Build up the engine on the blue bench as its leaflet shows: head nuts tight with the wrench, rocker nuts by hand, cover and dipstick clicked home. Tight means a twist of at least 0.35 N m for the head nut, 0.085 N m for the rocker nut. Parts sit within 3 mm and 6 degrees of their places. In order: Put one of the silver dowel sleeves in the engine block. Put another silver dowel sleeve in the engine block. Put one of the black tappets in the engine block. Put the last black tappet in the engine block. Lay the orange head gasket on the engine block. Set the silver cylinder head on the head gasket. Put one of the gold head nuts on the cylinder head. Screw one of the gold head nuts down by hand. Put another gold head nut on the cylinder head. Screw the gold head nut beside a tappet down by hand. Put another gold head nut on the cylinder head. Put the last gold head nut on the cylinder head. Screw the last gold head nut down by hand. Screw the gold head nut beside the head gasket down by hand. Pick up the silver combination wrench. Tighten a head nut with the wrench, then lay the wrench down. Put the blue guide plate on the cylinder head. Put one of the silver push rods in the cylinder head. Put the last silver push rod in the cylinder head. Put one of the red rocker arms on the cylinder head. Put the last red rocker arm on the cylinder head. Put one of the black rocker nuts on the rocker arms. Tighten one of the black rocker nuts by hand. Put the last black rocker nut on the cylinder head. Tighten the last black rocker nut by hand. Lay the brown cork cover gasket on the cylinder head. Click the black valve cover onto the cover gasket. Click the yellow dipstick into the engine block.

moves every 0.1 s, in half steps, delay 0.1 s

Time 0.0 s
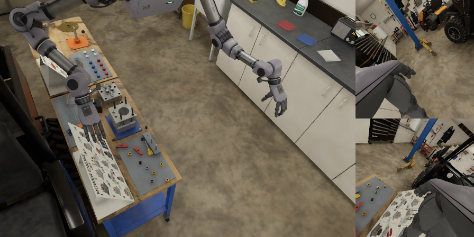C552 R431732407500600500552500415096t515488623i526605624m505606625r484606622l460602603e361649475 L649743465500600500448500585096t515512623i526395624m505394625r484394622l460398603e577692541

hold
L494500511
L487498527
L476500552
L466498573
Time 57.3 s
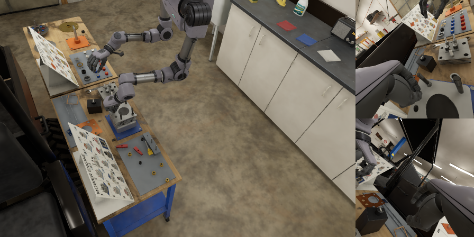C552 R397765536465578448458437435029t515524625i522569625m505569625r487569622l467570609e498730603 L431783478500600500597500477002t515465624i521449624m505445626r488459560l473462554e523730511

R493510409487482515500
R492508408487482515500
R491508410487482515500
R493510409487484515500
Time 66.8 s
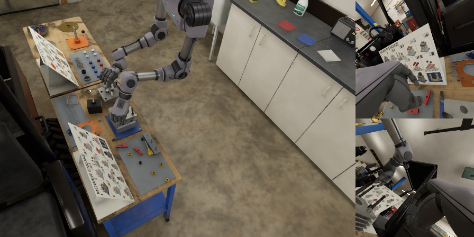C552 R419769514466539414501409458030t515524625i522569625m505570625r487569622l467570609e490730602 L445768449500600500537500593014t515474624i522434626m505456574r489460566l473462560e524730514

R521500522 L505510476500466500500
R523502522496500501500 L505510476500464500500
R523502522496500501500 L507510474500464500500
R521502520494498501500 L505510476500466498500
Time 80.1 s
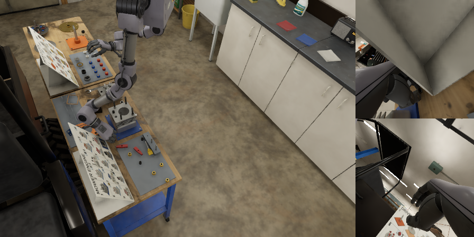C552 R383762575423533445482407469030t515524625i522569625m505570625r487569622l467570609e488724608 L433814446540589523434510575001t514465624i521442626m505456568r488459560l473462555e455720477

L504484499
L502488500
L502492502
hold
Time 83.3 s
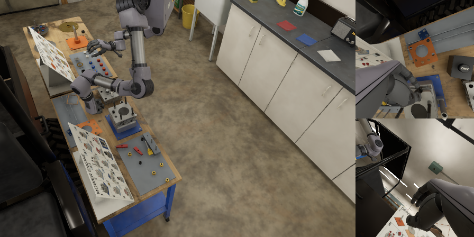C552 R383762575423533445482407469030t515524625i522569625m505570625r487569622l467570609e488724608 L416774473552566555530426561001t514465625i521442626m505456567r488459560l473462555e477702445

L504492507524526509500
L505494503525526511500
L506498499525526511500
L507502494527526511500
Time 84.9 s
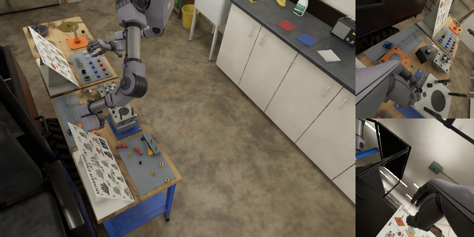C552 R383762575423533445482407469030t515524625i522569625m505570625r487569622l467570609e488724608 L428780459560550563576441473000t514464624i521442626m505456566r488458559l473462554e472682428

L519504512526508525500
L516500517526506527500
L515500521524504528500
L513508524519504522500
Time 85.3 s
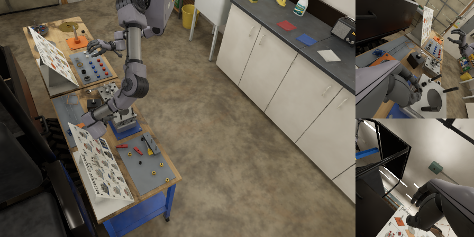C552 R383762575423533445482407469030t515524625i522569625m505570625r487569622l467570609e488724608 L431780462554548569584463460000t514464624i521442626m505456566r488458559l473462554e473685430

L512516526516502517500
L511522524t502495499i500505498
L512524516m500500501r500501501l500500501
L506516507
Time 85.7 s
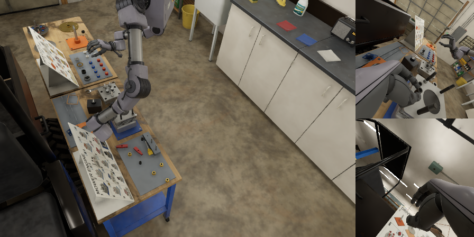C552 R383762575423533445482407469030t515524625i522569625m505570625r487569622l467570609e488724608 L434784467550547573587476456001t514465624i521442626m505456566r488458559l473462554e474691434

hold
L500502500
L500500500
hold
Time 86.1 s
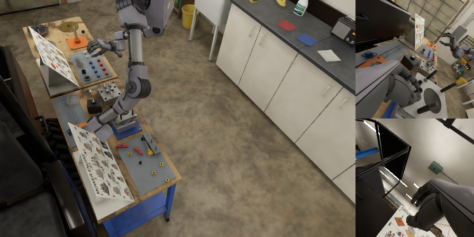C552 R383762575423533445482407469030t515524625i522569625m505570625r487569622l467570609e488724608 L434785468550547573587475456001t514465624i521442626m505456567r488459560l473462555e475693436

L500500498
L500502498
L500504498
L500504498
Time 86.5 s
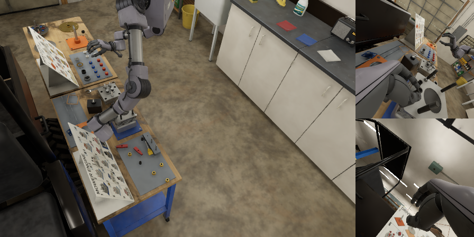C552 R383762575423533445482407469030t515524625i522569625m505570625r487569622l467570609e488724608 L434786468550547573587475456001t514465624i521442626m505456567r488459560l473462555e475693436

L500504500
L500506500
L500506500
L500506500
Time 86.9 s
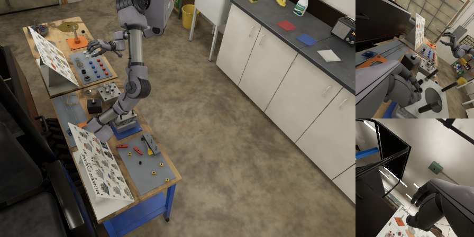C552 R383762575423533445482407469030t515524625i522569625m505570625r487569622l467570609e488724608 L434787467550547573587475456001t515465625i521442626m505456567r488459560l473462555e474694437

hold
hold
hold
hold
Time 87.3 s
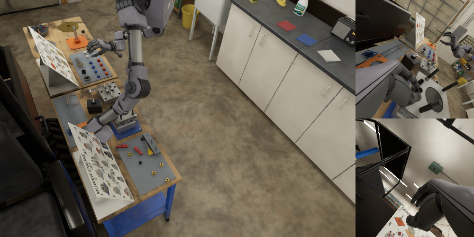C552 R383762575423533445482407469030t515524625i522569625m505570625r487569622l467570609e488724608 L434787467550547573587475456001t515465625i521442626m505456567r488459560l473462555e474695437

Lt501497499i500502499
Lt501500500i500501500
Lt500501500i500499500
Lt500501500
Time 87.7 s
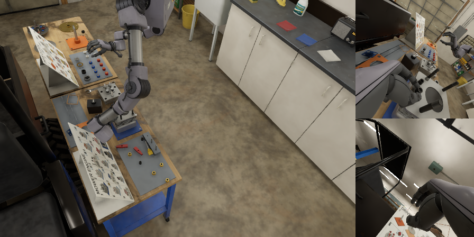C552 R383762575423533445482407469030t515524625i522569625m505570625r487569622l467570609e488724608 L434787467550547573587475456002t515466625i521441626m505456567r488459560l473462555e474695437

Lt500501500i500499500
Lt500501500i500499500
Lt500505500i500495500
Lm500500503r500501503l500501502
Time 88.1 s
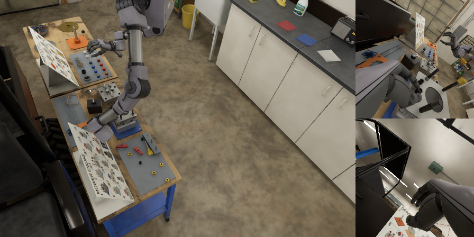C552 R383762575423533445482407469030t515524625i522569625m505570625r487569622l467570609e488724608 L434787467550547573587475456004t515467625i522440626m505456567r488459560l473462555e474695437

Lm500500505r500501504l500501504
Lm500500505r500501505
Lm500500504r500500503
Lr500500502l500500501
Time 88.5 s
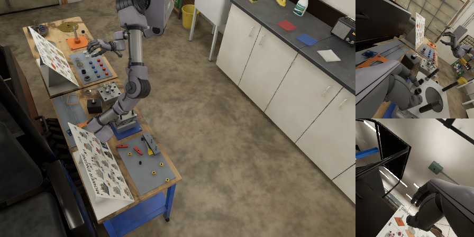C552 R383762575423533445482407469030t515524625i522569625m505570625r487569622l467570609e488724608 L434787467550547573587475456010t515471625i522436626m505456572r489460565l473463558e474695437

Ll500500501
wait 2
L492486491
L481474488502500500500
L466470513509496492500
L456476550517490482500
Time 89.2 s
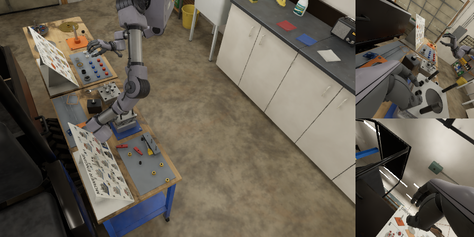C552 R383762575423533445482407469030t515524625i522569625m505570625r487569622l467570609e488724608 L432785466550547573587475456010t515471625i522436626m505456574r489460566l473462559e473693436

L450478574520488477500
L448478574519490475500
L446476571516492472500
L447476569514494468500
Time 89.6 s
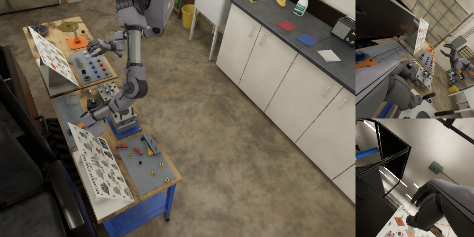C552 R383762575423533445482407469030t515524625i522569625m505570625r487569622l467570609e488724608 L423779479550530581585468459010t515471625i522436626m505456574r489460566l473462559e471697439

L448478564509496467500
L451480559505498466500
L452484551501500465500
L456490542495502466500
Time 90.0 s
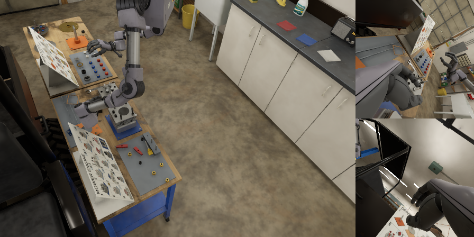C552 R383762575423533445482407469030t515524625i522569625m505570625r487569622l467570609e488724608 L412774492553512584577452458010t515471625i522436626m505456574r489460566l473462559e467704446

L462496531489502468500
L466500522485502468500
L468502513481500469500
L471506508478500472500
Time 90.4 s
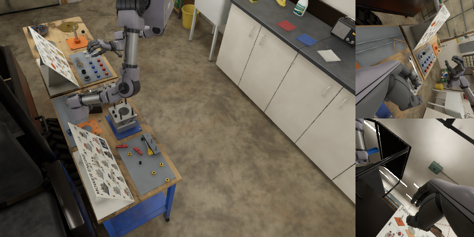C552 R383762575423533445482407469030t515524625i522569625m505570625r487569622l467570609e488724608 L404772499556504583563432461010t515471625i522436626m505456574r489460566l473462559e461709452

L474510502476498474500
L477512497475498477500
L480512492473496477500
L481514490473496477500
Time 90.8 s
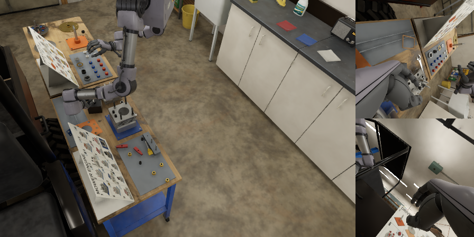C552 R383762575423533445482407469030t515524625i522569625m505570625r487569622l467570609e488724608 L398774499556507583549416474010t515471625i522436626m505456574r489460566l473462559e456711456

L483514487471494480500
L482514483472494482500
L486514481472492484500
L485514479470490484500
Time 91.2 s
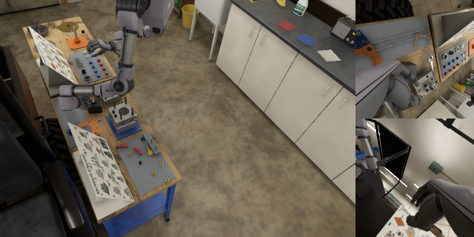C552 R383762575423533445482407469030t515524625i522569625m505570625r487569622l467570609e488724608 L395777497554515583535407494010t515471625i522436626m505456574r489460566l473462559e453712459

L487514478470490484500
L487514476470490484500
L488512474470488486500
L490512473468488486500
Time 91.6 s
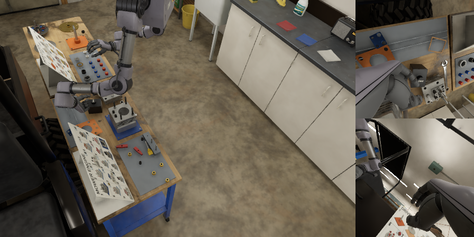C552 R383762575423533445482407469030t515524625i522569625m505570625r487569622l467570609e488724608 L392781492550526582524404516010t515471625i522436626m505456574r489460566l473462559e451713461

L492512473468488486500
L492512473469486488500
L494510471469484490500
L496510470469484490500
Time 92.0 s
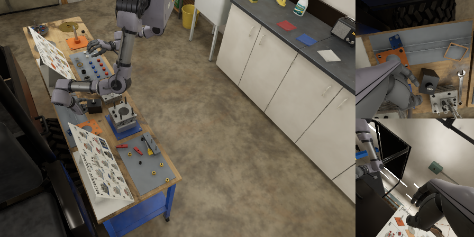C552 R383762575423533445482407469030t515524625i522569625m505570625r487569622l467570609e488724608 L389784486546540579512409539010t515471625i522436626m505456574r489460566l473462559e449714464

L496510470469484490500
L496508470469484490500
L498506470470484492500
L498506472470484494500
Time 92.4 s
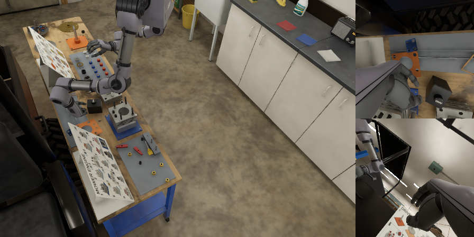C552 R383762575423533445482407469030t515524625i522569625m505570625r487569622l467570609e488724608 L388786479540554574500419559010t515471625i522436626m505456574r489460566l473462559e449715466

L500506471470482494500
L500504473470482494500
L502504473471482496500
L503502475471482496500
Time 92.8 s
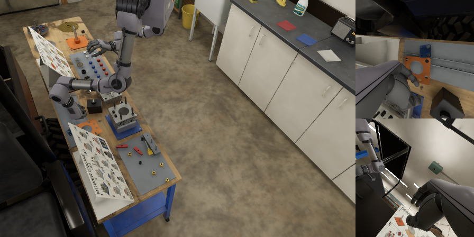C552 R383762575423533445482407469030t515524625i522569625m505570625r487569622l467570609e488724608 L388788473534567566488434574010t515471625i522436626m505456574r489460566l473462559e449716468

L503502475471482496500
L503502477469482498500
L505502476469480500500
L508500478469480500500
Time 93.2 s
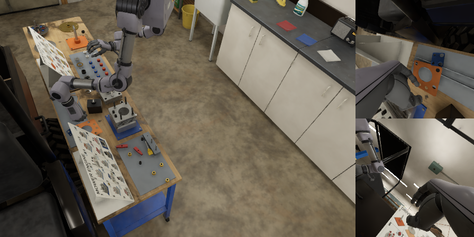C552 R382762575423533445482407469030t515524625i522569625m505570625r487569622l467570609e488724608 L388789467527580554477451584010t515471625i522436626m505456574r489460566l473462559e450717471

L508500480469480500500
L509500484472480502500
L511500483472480502500
L511500485470480504500
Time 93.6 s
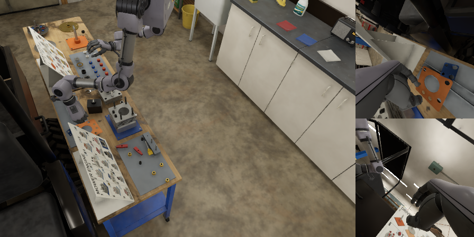C552 R383762575423533445482407469030t515524625i522569625m505570625r487569622l467570609e488724608 L389789462519590539464469588010t515471625i522436626m505456574r489460566l473462559e451719474

L512500489470480504500
L514500491473480506500
L517498494471480508500
L518498496471480508500
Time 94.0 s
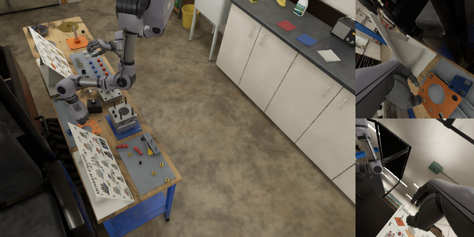C552 R383762575423533445482407469030t515524625i522569625m505570625r487569622l467570609e488724608 L392789459512597523452485587010t515471625i522436626m505456574r489460566l473462559e454720478

L519500502475482507500
L517502503479484509500
L513502503485488507500
L511500502489490504500
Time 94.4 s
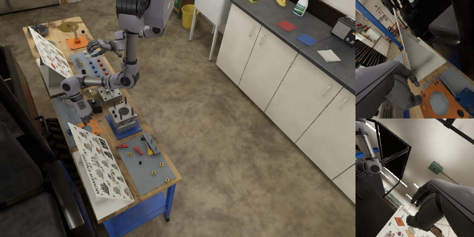C552 R383762575423533445482407469030t515524625i522569625m505570625r487569622l467570609e488724608 L395789458504600506442497581010t515471625i522436626m505456574r489460566l473462559e458722482

L504500501
hold
hold
hold
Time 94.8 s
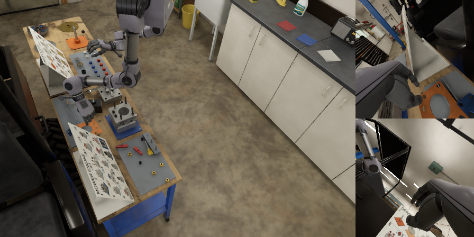C552 R383762575423533445482407469030t515524625i522569625m505570625r487569622l467570609e488724608 L396789459502600501438500579010t515471625i522436626m505456574r489460566l473462559e459722484

Lt500501500i500498500m500500501
Lt500509502i501488502m500499512
Lt500524502i502477502m500490532
Lt501532500i503466499m500461546
Lt501531496i503474497m500441537
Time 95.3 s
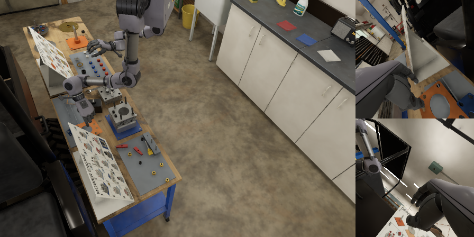C552 R383762575423533445482407469030t515524625i522569625m505570625r487569622l467570609e488724608 L396789459502600501438500579036t515486627i524418628m505453597r489460566l473462559e459722484

Lt500520496i502482496m500455518
Lm500475502
Lt500504499m500489500
hold
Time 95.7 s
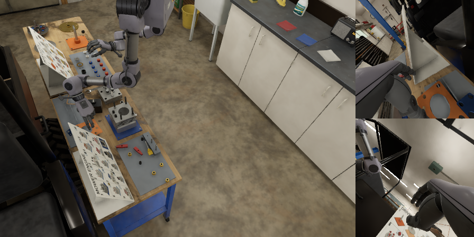C552 R383762575423533445482407469030t515524625i522569625m505570625r487569622l467570609e488724608 L396789458502600501438500579096t515512623i526395624m505400625r489460566l473462559e459722484

hold
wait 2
L501506496t500499500i500504501m500501499
L500514492t500496501i499508501m500504499
L499522488t500493501i499510501m500508500
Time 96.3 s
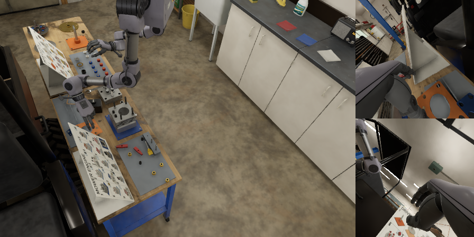C552 R383762575423533445482407469030t515524625i522569625m505570625r487569622l467570609e488724608 L396789458502600501438500579096t515512623i526395625m505394625r489460566l473462559e459722484

L499528486498500502500t500490501i499510500m500510500
L499530484t500489501i499510500m500511501
L498532482t500489500i499510500m500511500
L498530482t500489500i499510500m500511500
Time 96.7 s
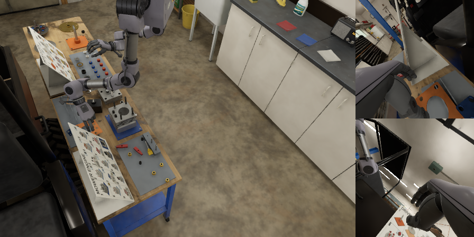C552 R383762575423533445482407469030t515524625i522569625m505570625r487569622l467570609e488724608 L396795455501600501438500579080t515502624i525409625m505405625r489460566l473462559e457722483

L501532484t500489500i499511500m500511500
L501534485t500489500i500505500m500511500
L500534490t500496500i500505500m500505500
L499530494t500497500m500504500
